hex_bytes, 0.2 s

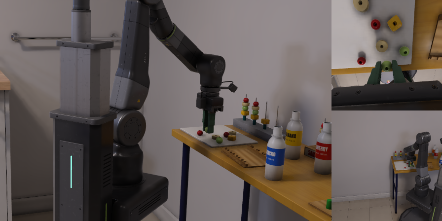R 169 482 1860, 0 100 0, 43 0 -90, 23. Base. Camera 1352, 1 22 98, 100 -4 0

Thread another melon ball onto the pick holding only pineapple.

86A8076F7800800800D70800800800
